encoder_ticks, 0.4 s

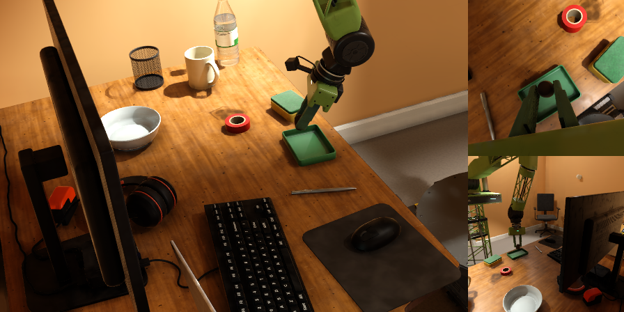R joints -11 66 137 27 -46 12, 658 33 70, 38 -26 -89, -42 -91 8, 27. Torso joints 861. Base. Camera 1199 1257 930, -24 -78 -57, -93 35 -9
1927,2801,3602,2351,1523,2180,27,861,0,0,2048

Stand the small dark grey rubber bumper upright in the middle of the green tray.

1929,2842,3646,2272,1357,2194,17,861,0,0,2048
